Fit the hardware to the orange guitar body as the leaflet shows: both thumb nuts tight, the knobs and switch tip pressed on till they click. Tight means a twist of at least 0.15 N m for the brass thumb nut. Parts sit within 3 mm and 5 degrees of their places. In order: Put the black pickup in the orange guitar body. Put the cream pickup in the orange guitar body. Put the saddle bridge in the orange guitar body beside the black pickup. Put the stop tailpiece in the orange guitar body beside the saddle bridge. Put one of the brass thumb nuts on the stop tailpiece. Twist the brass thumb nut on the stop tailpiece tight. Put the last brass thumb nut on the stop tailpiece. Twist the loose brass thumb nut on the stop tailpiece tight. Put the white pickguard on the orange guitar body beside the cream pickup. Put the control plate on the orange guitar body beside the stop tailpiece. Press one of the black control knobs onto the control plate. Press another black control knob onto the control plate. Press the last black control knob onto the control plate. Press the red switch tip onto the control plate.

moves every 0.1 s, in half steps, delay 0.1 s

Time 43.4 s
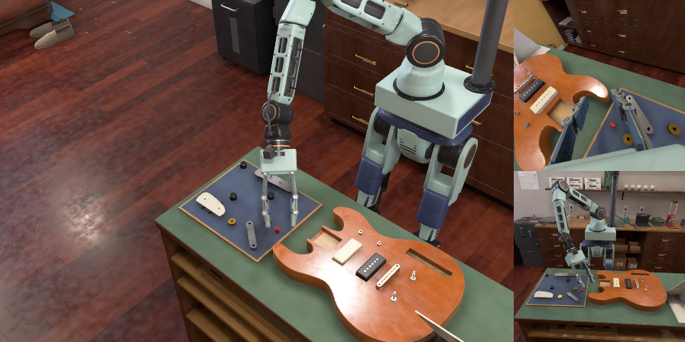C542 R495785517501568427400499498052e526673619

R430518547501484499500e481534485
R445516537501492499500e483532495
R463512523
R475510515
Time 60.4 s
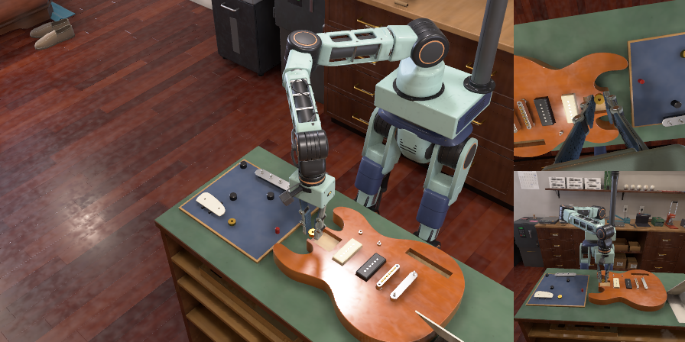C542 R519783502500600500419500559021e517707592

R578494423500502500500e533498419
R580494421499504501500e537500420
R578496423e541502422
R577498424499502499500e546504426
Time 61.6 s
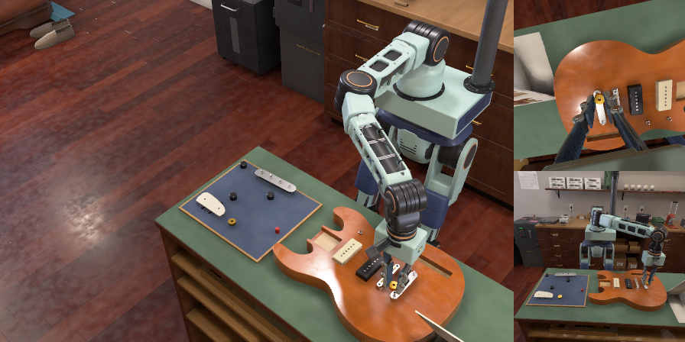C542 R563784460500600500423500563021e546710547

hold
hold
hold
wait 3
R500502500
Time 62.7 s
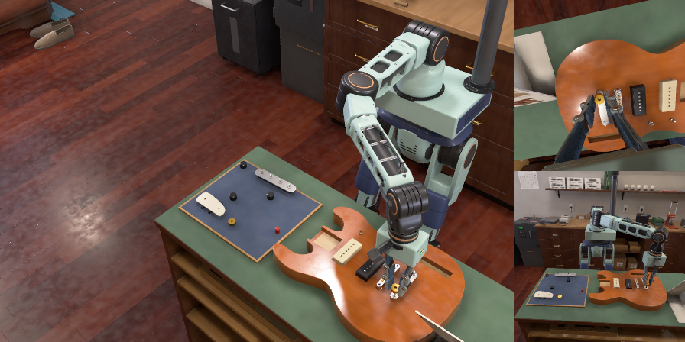C542 R563785459500600500422500563021e547710546

R500510500
R500510500
R500510500
R500510500
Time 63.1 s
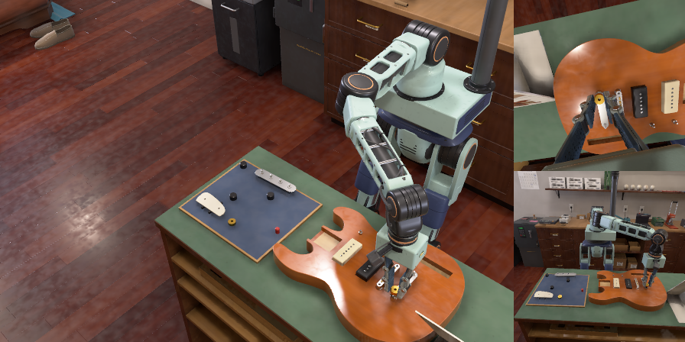C542 R563787459500600500422500563021e547711546

R500510500
R500508500
R500500500
hold
hold
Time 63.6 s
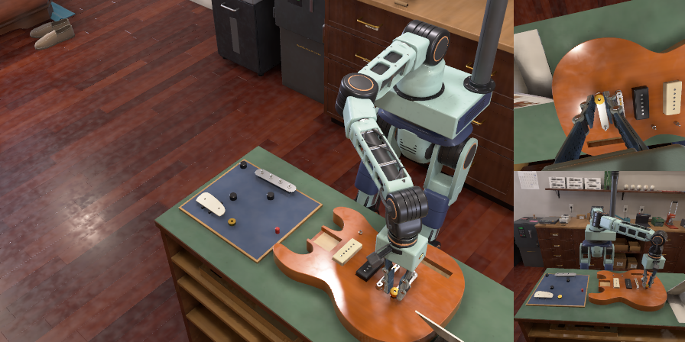C542 R563788459500600500422500563021e547712546

hold
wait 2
R500500500500522500500
R500500500500548500500
R500500500500574500500e500496500
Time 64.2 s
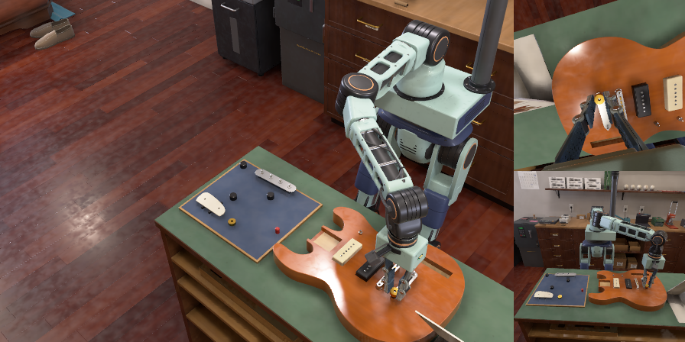C542 R563788459500600500430500572021e547712546

R500500500500596500500
R500500500500606500500e501494499
R500500500501604501500
R500500500503606500500e506496497
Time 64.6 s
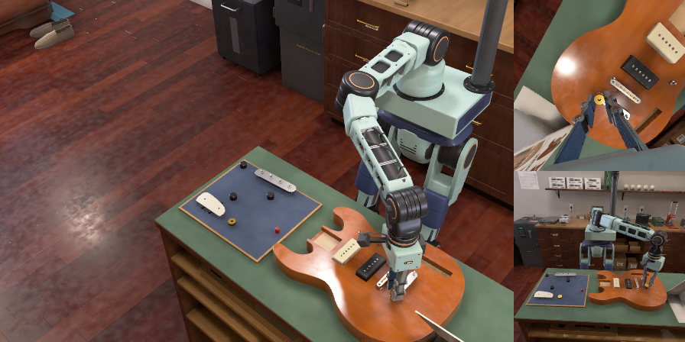C542 R563788459500600500495500600021e547710546

R500500500500606500500
R500500500500606500500e500496500
R500500500501608501500
R500500500501606501500
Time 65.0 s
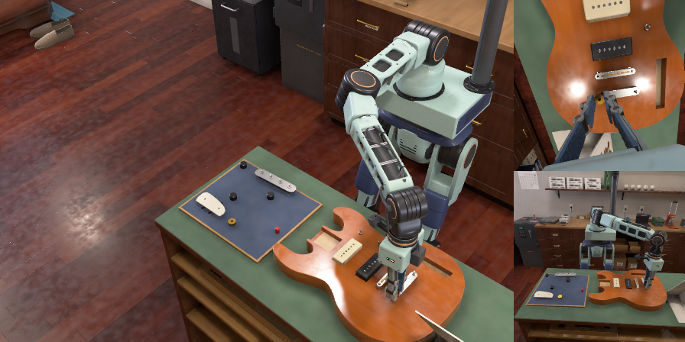C542 R563788459500600500569500573021e548709546

R500500500500604500500e501496499
R500500500500606500500
R500500500500606500500
R500500500500606500500e501490501
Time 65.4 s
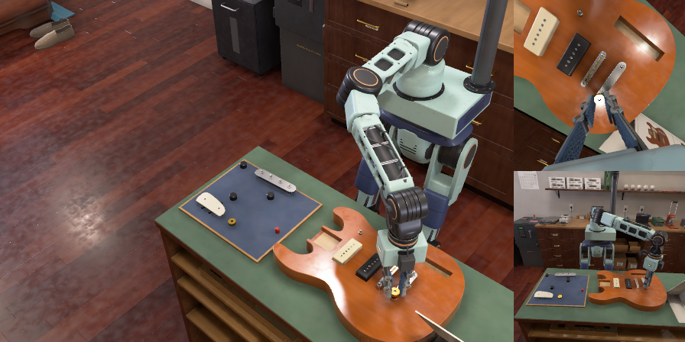C542 R563788459500600500600500500021e549707545

R500500500500606500500
R500500500500606500500e503494497
R500500500500606500500
R500500500500608500500
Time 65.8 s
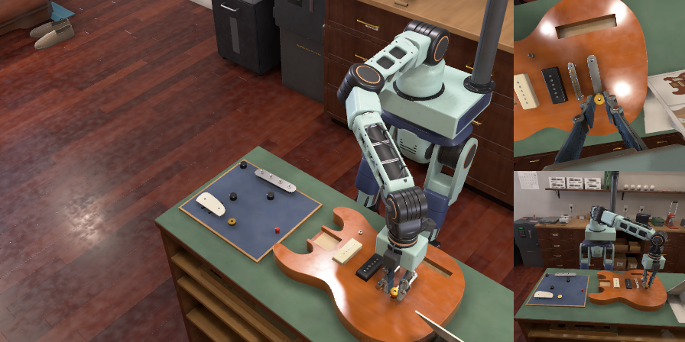C542 R563788459500600500562500422021e549704545

R500500500501606501500e507490498
R500500500501606501500
R500500500500604500500e504490498
R500500500500606500500
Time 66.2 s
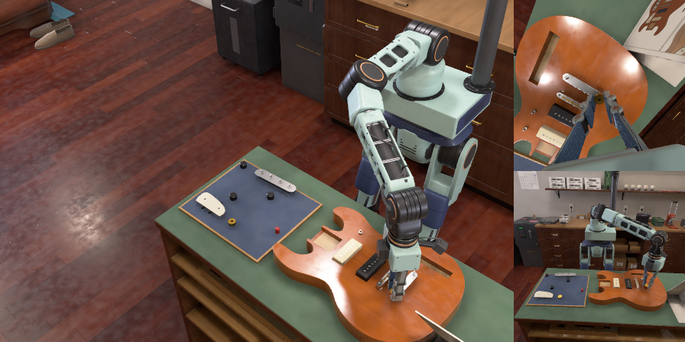C542 R563788459500600500496500400021e551702545

R500500500501606501500e507492498
R500500500501606501500
R500500500500602500500
R500500500500582500500
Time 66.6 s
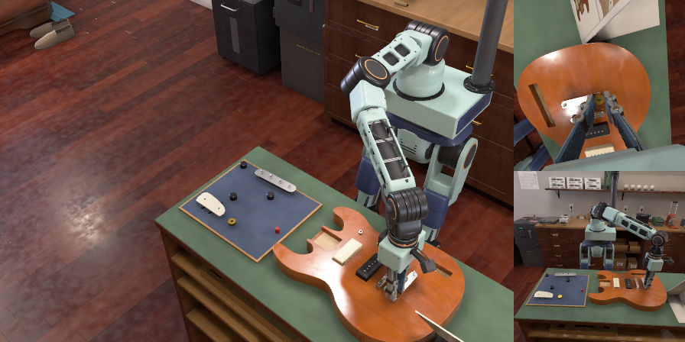C542 R563788459500600500425500433021e552700544

R500500500500560500500e501498499
R500500500500534500500
hold
hold
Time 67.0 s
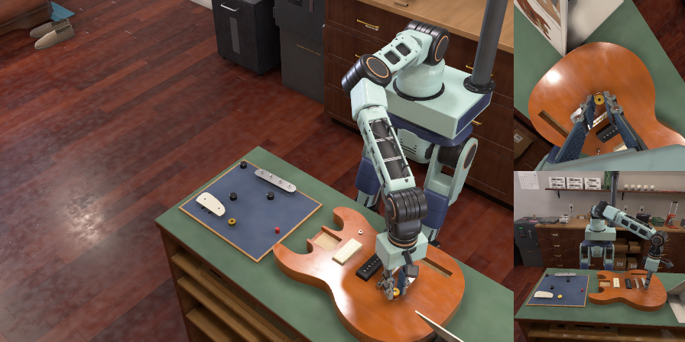C542 R563788459500600500406500466021e552699545

R500500500500476500514
R500500500500450500508
R500502500500424500500
R500502500500400500500e493514502
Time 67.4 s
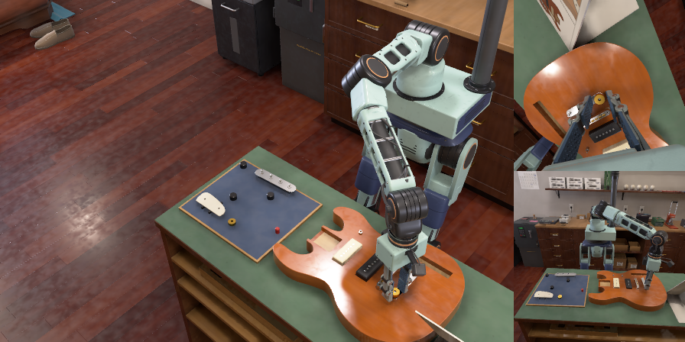C542 R563788459500600500418500443032e552699544

R500500500500392500500
R499500501500390500500e490514505
R500498500499390499500
R500500500500390500500
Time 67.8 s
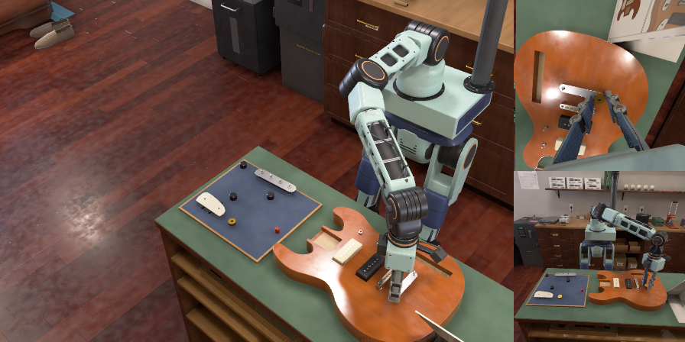C542 R563788459500600500485500401029e551702545

R500500500500390500500e496514499
R501502499501390499500
R499502499500390500500e496518499
R500500500500390500500
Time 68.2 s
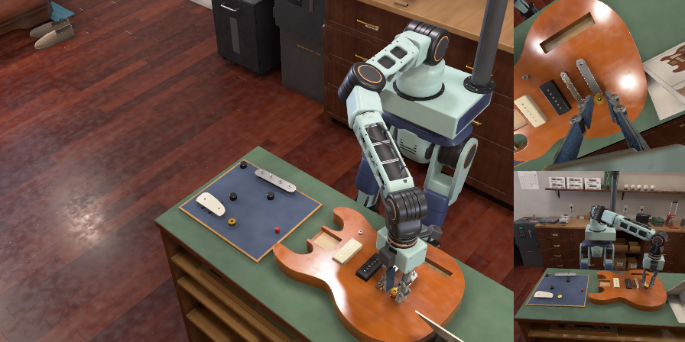C542 R563789459500600500564500423029e550704545

R499500501500390500500
R500498500499390499500e493508505
R500500500499390499500
R500502500500390500500e497514500
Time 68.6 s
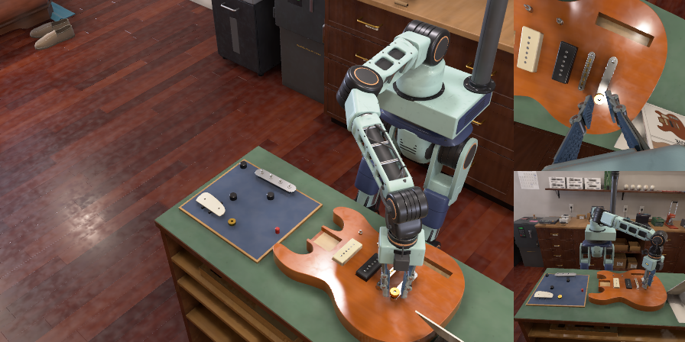C542 R563788459500600500600500506029e548707546

R500500500500390500500
R501500499500390500500
R500500500500390500500e499510501
R500500500500390500500
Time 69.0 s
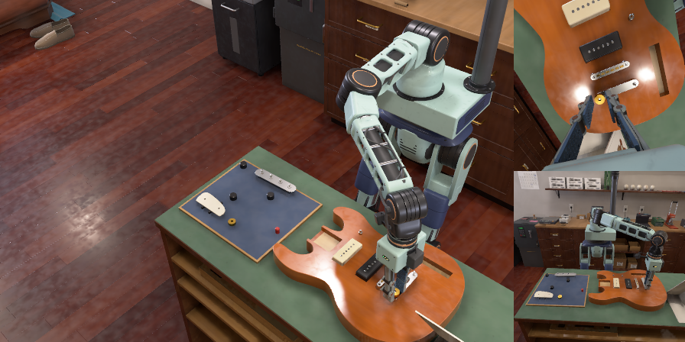C542 R563788459500600500570500572029e548708545

R500500500500390500500
R500500500497390500500e494510500
R501500501499390499500
R500500500500390500500
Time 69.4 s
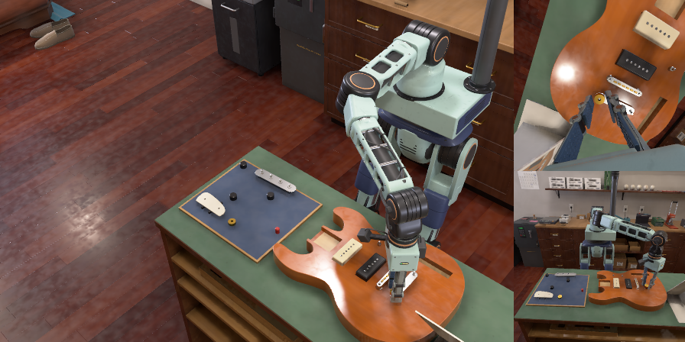C542 R563789459500600500493500600029e548710546

R500500500500390500500e500508500
R500500500500390500500
R500502500500390500500
R501500499499394499500e499510499
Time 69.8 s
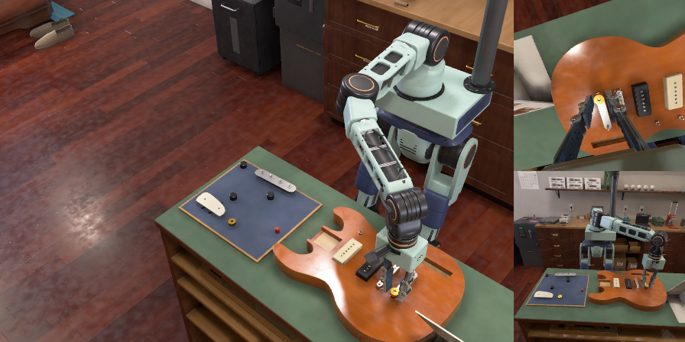C542 R563789459500600500422500562029e548712546

R500500500499414499500
R497500500500440500482
R500500500500490500500
R501500499500538500500
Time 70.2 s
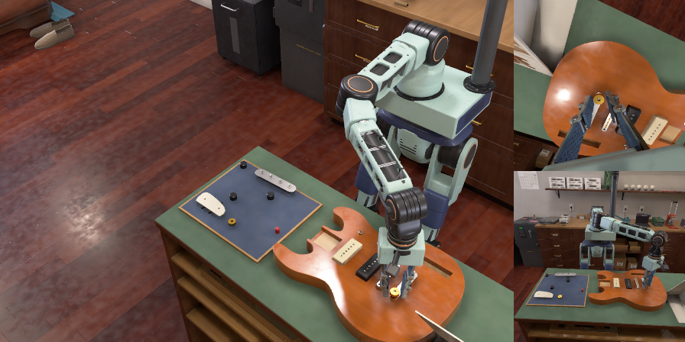C542 R563789459500600500401500512026e547713546

R500500500500574500500e499500501
R500500500500596500500
R500500500500606500500e499494501
R500500500501608501500
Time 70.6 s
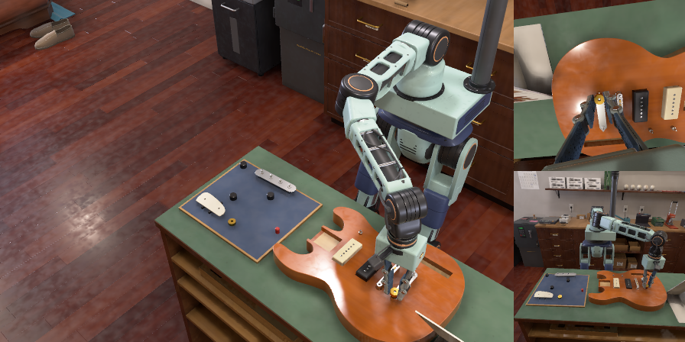C542 R563789459500600500425500566021e547712546

R500500500501608501500e501496501
R500500500501608501500
R500500500500608500500
R500500500500610500500e500496500
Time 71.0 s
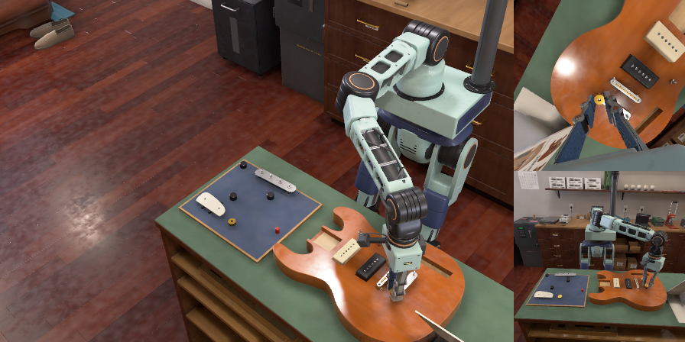C542 R563789459500600500497500600021e548711546

R500500500501608501500
R500500500501608501500
R500500500500610500500e503492497
R500500500500610500500
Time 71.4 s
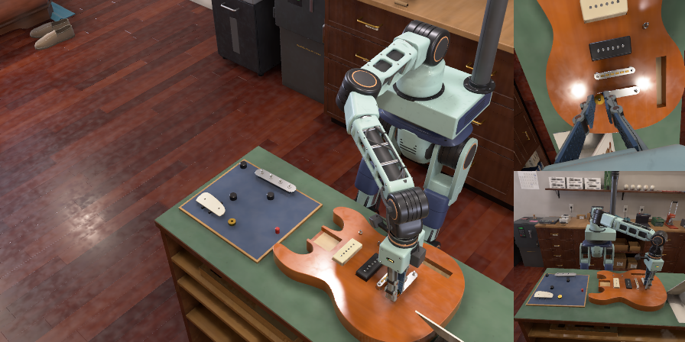C542 R563789459499600500571500570021e548709546

R500500500500608500500e501496499
R500500500500608500500
R500500500500610500500
R500500500500610500500e504494496
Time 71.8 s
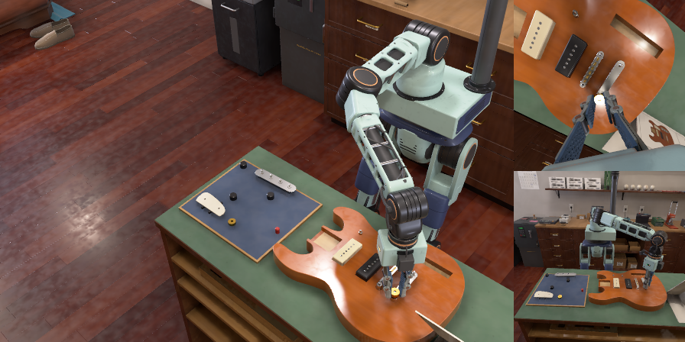C542 R563789459500600500600500495021e548707546

R500500500500608500500
R500500500500610500500
R500500500500608500500e503494497
R500500500500608500500
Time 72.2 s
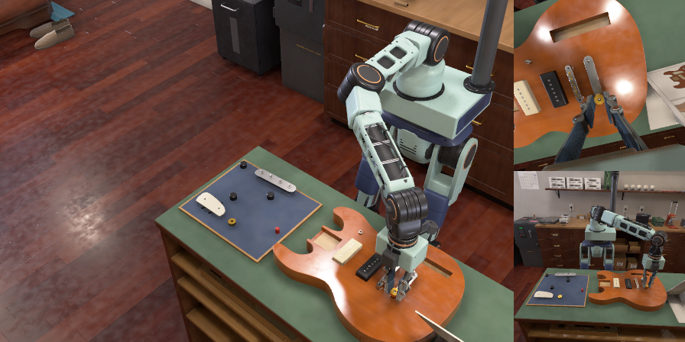C542 R563789459500600500564500423021e550705545

R500500500500608500500
R500500500500608500500e506488497
R500500500500608500500
R500500500500608500500e506490497
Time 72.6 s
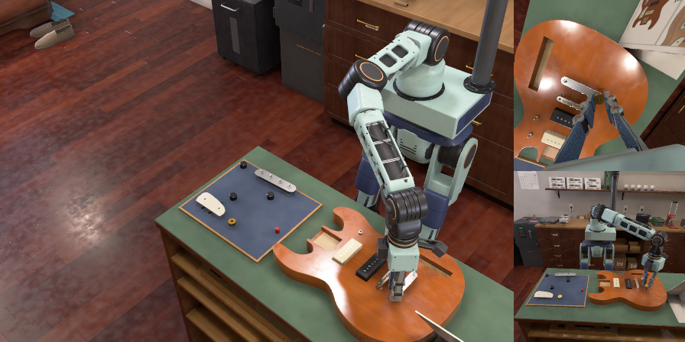C542 R563789459500600499477499403021e551702545

R500500500501608501500
R500500500503604500500e508494497
R500500500500586500500
R500500500500562500500
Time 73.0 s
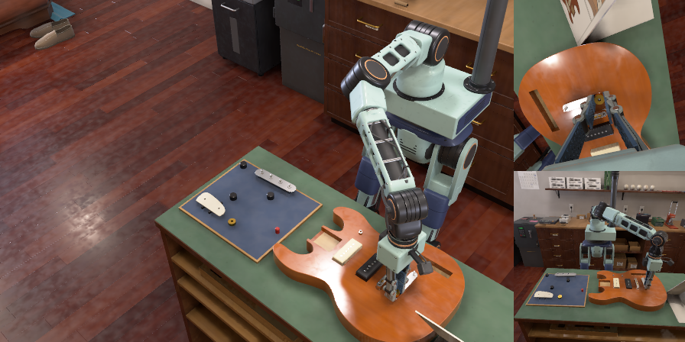C542 R563789459500600500420500440021e552700545

R500500500500532500500
hold
hold
R500500500500478500514
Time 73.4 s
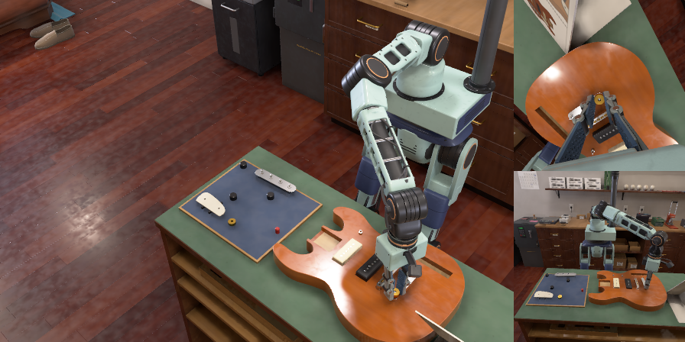C542 R563789459500600500409500458021e552699545

R500500500500450500508
R500500500500422500500e493514502
R500500500500400500500
R500502500500392500500
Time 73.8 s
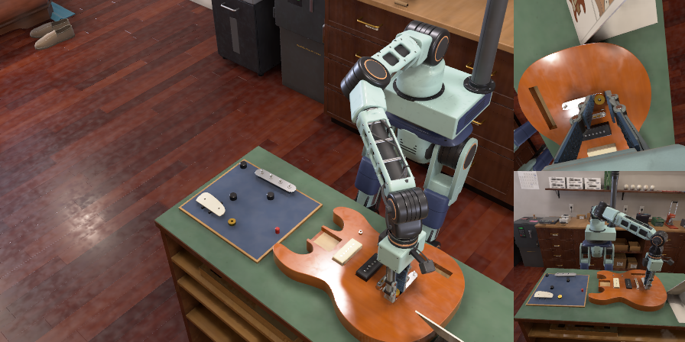C542 R563789459500600500437500422029e552700545

R500500500500390500500e492514503
R500500500500390500500
R499500499499390499500
R500498500499390499500e492512503
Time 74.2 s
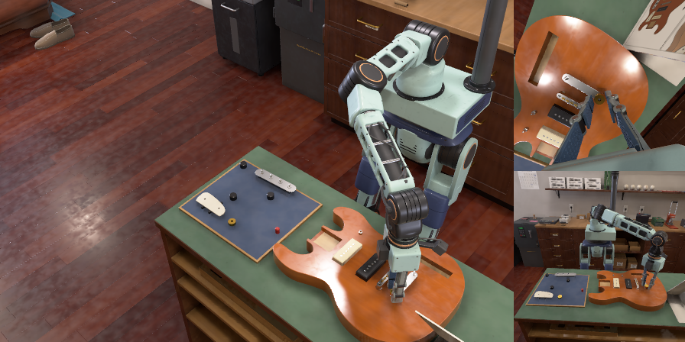C542 R563789459500600500515500401029e550703545

R500500500500390500500
R500502500500390500500e496518499
R500500500500390500500
R499500501500390500500
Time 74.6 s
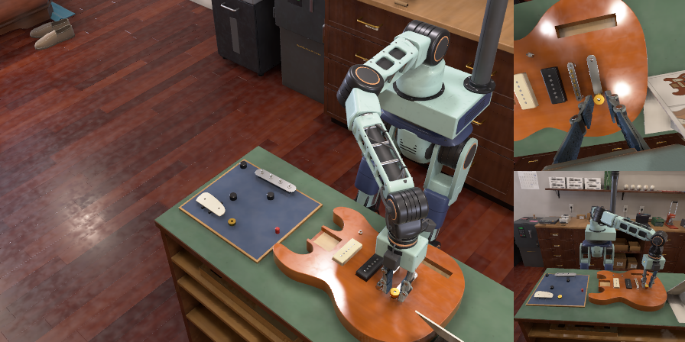C542 R563789459500600500589500454029e549706545

R500500500500390500500e499510499
R501500499500390500500
R500500500500390500500e499510499
R500498500500388500500
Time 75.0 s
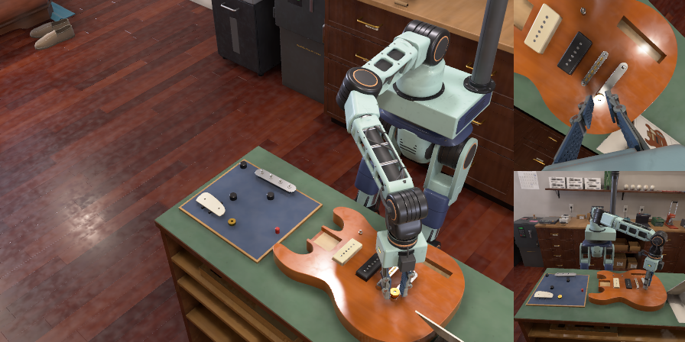C542 R563789459500600500597500525029e549708545

R500500500499390499500e496508502
R500500500499390499500
R500500500500388500500e499508501
R501500499500390500500
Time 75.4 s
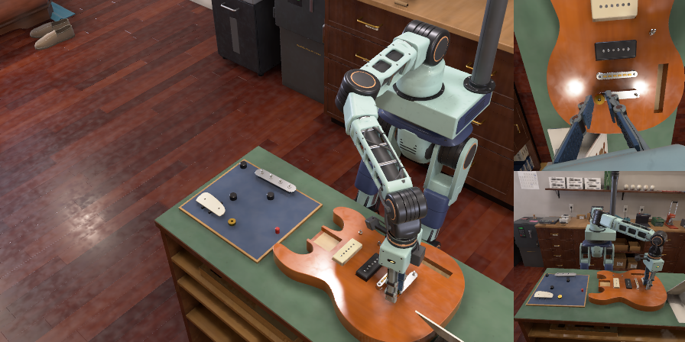C542 R563789459500600500546500589029e548709546

R500502500500390500500e499510501
R500500500499392501500
R500498500499392499500e497508500
R500500500500390500500
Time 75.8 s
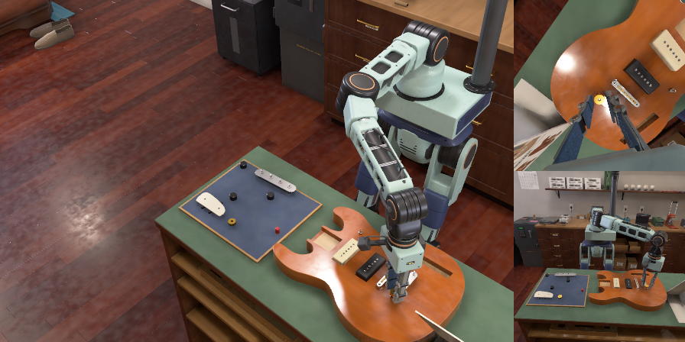C542 R563788459500600500455500589029e548711546

R500502500500390500500e499510501
R503500500499388499500
R500500500499394499500
R497498500499414501500e499504499
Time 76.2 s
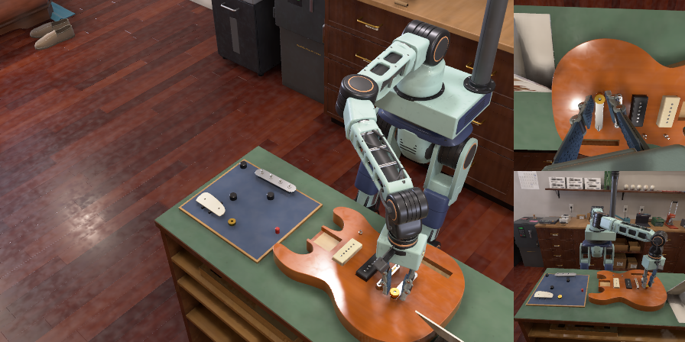C542 R563789459500600500407500537029e547713546

R499498499499442501482
R500500500500490500500
R499502501500538500500
R500500500500576500500e500498500
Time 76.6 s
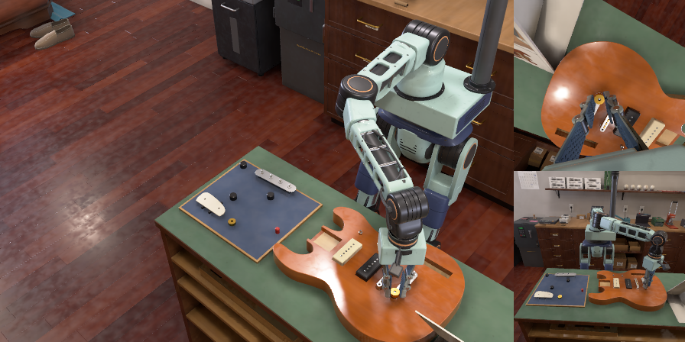C542 R563788459500600500401500510021e547713546

R500502500500600500500
R500502500500608500500e501494499
R500502500501610499500
R500502500501610499500e501498499
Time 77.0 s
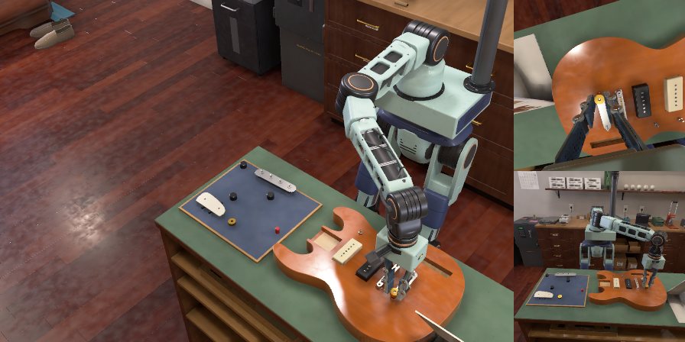C542 R563788459500600500434500575021e547712546

R500502500501610501500
R500502500501610501500e503494500
R500502500501610501500
R500502500500610500500e500496500
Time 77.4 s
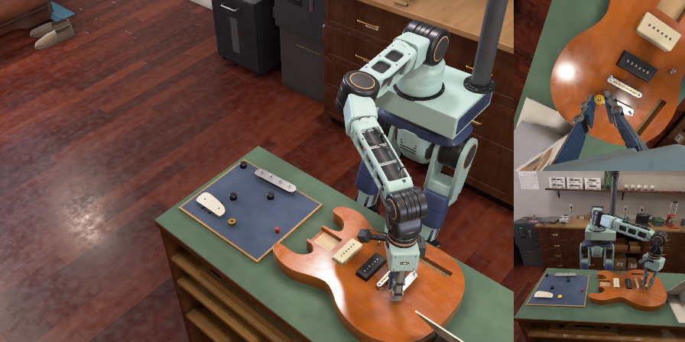C542 R563788459500600500511500599021e548710546

R500502500500610500500
R500502500501610499500e503496497
R501502499501610499500
R501502499501610501500e506496497
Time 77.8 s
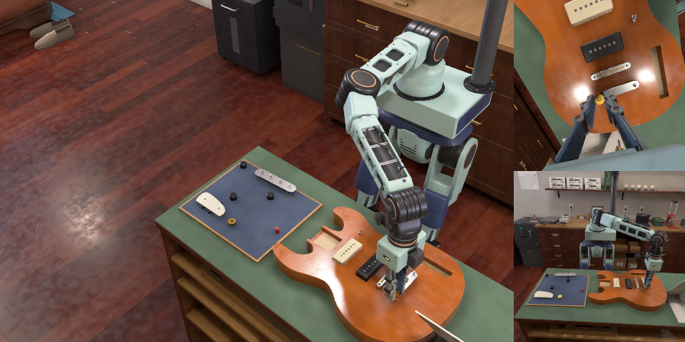C542 R563789459500600500581500558021e548709546

R501502499501610501500
R500502500500612500500
R500502500500612500500e500492503
R500502500500610500500
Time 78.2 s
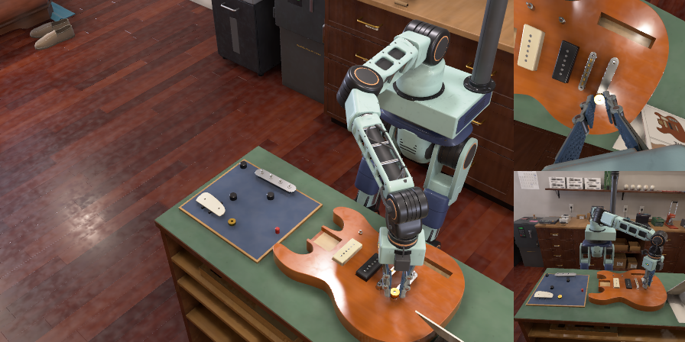C542 R563789459500600500597500478021e549707545

R500502500500608500500e503494497
R500502500500612500500
R499502499500612500500e504490498
R499502499501610501500
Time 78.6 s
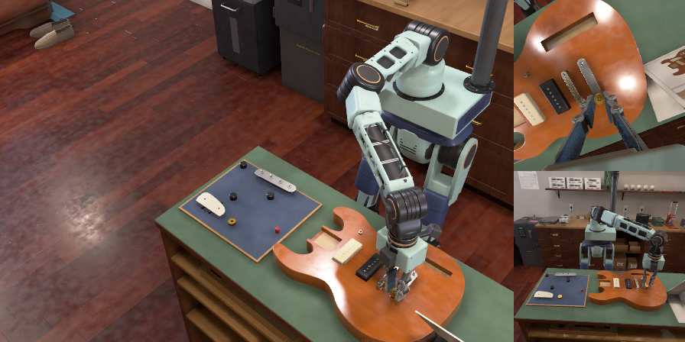C542 R563789459500600500540500408021e550704545

R500502500501610501500e506494497
R500502500500610500500
R500502500500610500500
R500502500500610500500e506490497
